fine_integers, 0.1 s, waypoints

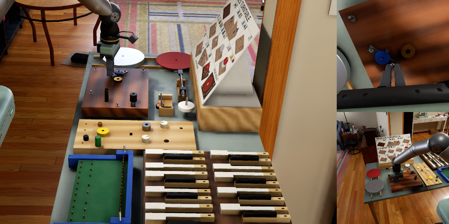R 429 422 825, -1 0 -100, -19 -98 0, 7. Base. Camera 542 -1275 1673, 5 86 -51, 100 -4 5
42949,42185,82509,-31273,2982,86,691,0,0,0

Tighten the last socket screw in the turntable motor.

43130,42095,82515,-31225,3528,21,0,-2,-24,-1
